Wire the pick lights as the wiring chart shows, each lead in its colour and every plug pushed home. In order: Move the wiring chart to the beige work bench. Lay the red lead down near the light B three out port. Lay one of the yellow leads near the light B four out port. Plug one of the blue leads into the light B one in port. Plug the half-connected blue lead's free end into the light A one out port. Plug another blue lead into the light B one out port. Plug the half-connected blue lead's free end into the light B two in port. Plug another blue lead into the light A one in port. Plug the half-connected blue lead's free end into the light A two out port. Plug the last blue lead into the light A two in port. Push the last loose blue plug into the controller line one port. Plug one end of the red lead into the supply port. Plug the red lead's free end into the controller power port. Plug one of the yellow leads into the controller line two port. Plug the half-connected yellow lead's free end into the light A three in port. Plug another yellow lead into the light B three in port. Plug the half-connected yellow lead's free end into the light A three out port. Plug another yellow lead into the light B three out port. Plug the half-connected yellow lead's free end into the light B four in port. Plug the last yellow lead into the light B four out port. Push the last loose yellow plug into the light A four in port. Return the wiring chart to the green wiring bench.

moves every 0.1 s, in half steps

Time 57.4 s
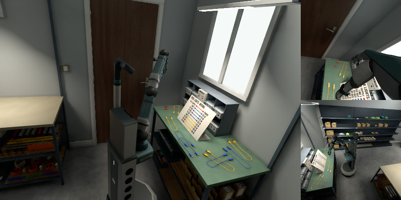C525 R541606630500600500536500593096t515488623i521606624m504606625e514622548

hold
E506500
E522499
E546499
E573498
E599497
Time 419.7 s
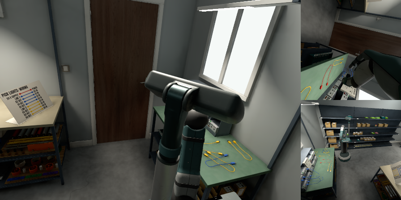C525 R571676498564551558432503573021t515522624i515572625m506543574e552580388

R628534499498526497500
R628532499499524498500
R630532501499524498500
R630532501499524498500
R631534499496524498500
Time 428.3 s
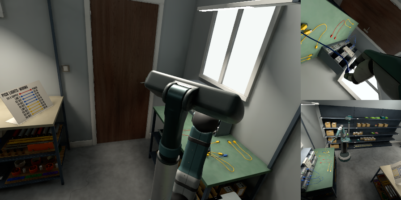C525 R625651483591505541458512590002t516535624i516560626m506545562e561579382

R478380497507494479500
R490374500507498482500
R500372500506500485500
R502374499506500488500
R499382498504500489500
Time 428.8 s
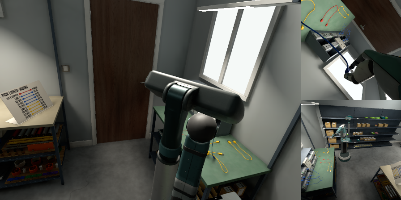C525 R623616483590490543459514590002t516535624i516560626m506545562e551576365

R499400498504500492500t502519493i504479492
R500420500502500493500t502521491i504477490
R500448500502500496500
R500474500503500498500t502515495i499483493
R500490500t503513496i500485494
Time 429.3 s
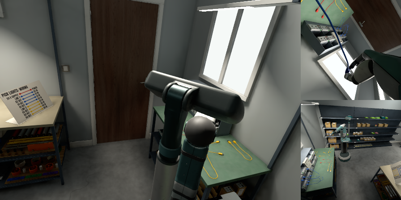C525 R623600483589485543459513590003t515535624i516560626m506545562e548576359

Rt503509497i500489496
R500500500i501490497
hold
hold
hold
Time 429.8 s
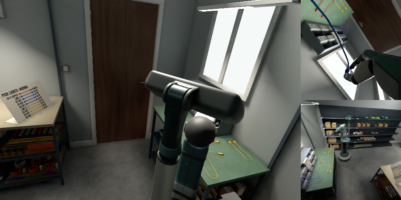C525 R623600483589485543459513590003t517534624i515560626m506545562e548576359

hold
hold
hold
Rt500509497i502489496
hold
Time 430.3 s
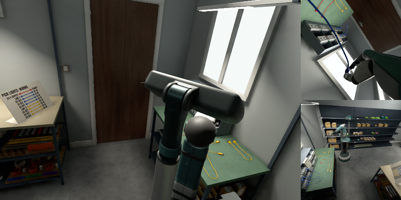C525 R623600483589485543459513590003t517534624i516560625m506545562e548576359

hold
hold
hold
hold
hold
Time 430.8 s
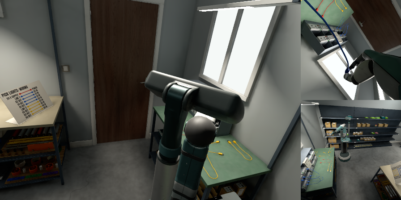C525 R623600483589485543459513590004t517534624i516560625m506545562e548576359

hold
hold
hold
hold
hold
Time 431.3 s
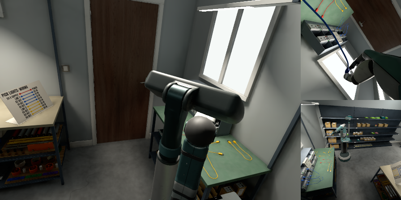C525 R623600483589485543459513590004t517534624i516560625m506545562e548576359

hold
hold
hold
Rt499511497
hold
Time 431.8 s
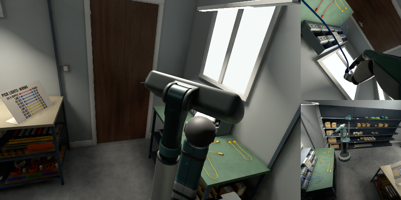C525 R623600483589485543459513590004t516534624i516560625m506545562e548576359

hold
hold
hold
hold
hold
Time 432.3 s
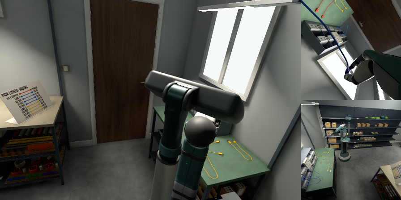C525 R623600483589485543459513590003t515534624i516560625m506545562e548576359

hold
hold
hold
hold
Rt502510497
